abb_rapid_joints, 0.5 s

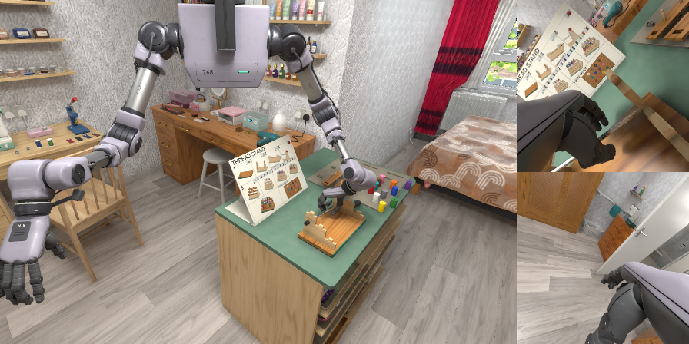R joints 21 22 82 23 -67 -3, 592 -425 1009, 0 0 -100, 100 0 0, 96, tips 15 -12 123, 26 105 124, 5 106 125, -16 106 122, -40 102 103. L joints -18 34 84 65 -93 -154, 174 415 797, 14 -17 -98, 77 64 0, 31, tips 15 -24 125, 23 -70 125, 5 -70 125, -11 -40 66, -27 -38 59. Torso joints 783. Base. Camera 1052 -20 1510, -86 12 -49, 13 99 2
T_ROB_R: MoveAbsJ [21.4,21.7,81.9,22.7,-66.9,-3.2], vmax, fine, tool0;
T_ROB_R: g_MoveTo 96.0;
T_ROB_R: Set_thumb [15.0,-12.0,123.1];
T_ROB_R: Set_index [25.9,105.4,124.4];
T_ROB_R: Set_middle [5.0,106.2,125.3];
T_ROB_R: Set_ring [-16.1,106.2,121.7];
T_ROB_R: Set_little [-39.7,102.0,103.2];
T_ROB_L: MoveAbsJ [-17.9,33.7,83.5,64.6,-92.8,-153.7], vmax, fine, tool0;
T_ROB_L: g_MoveTo 31.0;
T_ROB_L: Set_thumb [14.9,-23.9,124.6];
T_ROB_L: Set_index [22.5,-69.9,124.9];
T_ROB_L: Set_middle [5.0,-69.9,125.1];
T_ROB_L: Set_ring [-11.3,-40.2,66.3];
T_ROB_L: Set_little [-27.0,-37.6,59.2];
Set_torso [783.5];
Set_base [0.0,0.0,0.0];

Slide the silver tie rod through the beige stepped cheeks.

T_ROB_R: Set_thumb [15.0,-11.9,123.1];
T_ROB_L: MoveAbsJ [-18.1,33.7,83.7,64.5,-92.8,-153.6], vmax, fine, tool0;
T_ROB_L: g_MoveTo 19.1;
T_ROB_L: Set_thumb [15.0,-31.6,124.6];
T_ROB_L: Set_index [22.5,-66.9,124.9];
T_ROB_L: Set_middle [5.0,-63.3,125.1];
T_ROB_L: Set_ring [-11.5,-40.2,66.4];
T_ROB_L: Set_little [-26.5,-37.4,59.0];
